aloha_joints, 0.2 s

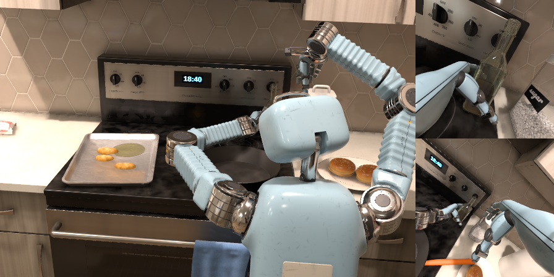R joints 137 53 -65 82 81 -97 58, 598 -31 290, 0 0 -100, 100 0 0, 108, tips 16 23 126, 25 155 127, 7 155 127, -11 156 122, -28 156 103. L joints 96 55 -74 79 40 -26 124, 820 36 60, 25 -84 -47, -96 -26 -4, 108, tips 16 -23 126, 25 -155 127, 7 -155 127, -11 -155 122, -28 -155 104. Torso joints 226. Camera -876 166 707, 92 7 -39, 9 -100 3
[1.670, 0.962, -1.284, 1.378, 0.694, -0.453, 2.160, 1.00, 0.016, -0.023, 0.126, 0.025, -0.155, 0.127, 0.007, -0.155, 0.127, -0.011, -0.155, 0.122, -0.028, -0.155, 0.104, 2.393, 0.924, -1.143, 1.433, 1.407, -1.697, 1.015, 1.00, 0.016, 0.023, 0.126, 0.025, 0.155, 0.127, 0.007, 0.155, 0.127, -0.011, 0.156, 0.122, -0.028, 0.156, 0.103, 0.226]

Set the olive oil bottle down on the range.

[1.691, 1.001, -1.321, 1.397, 0.717, -0.431, 2.170, 1.00, 0.017, -0.022, 0.126, 0.025, -0.155, 0.127, 0.007, -0.155, 0.127, -0.011, -0.156, 0.122, -0.028, -0.155, 0.103, 2.390, 0.924, -1.143, 1.435, 1.406, -1.695, 1.017, 1.00, 0.016, 0.023, 0.126, 0.025, 0.155, 0.127, 0.007, 0.155, 0.127, -0.011, 0.156, 0.122, -0.028, 0.156, 0.103, 0.227]
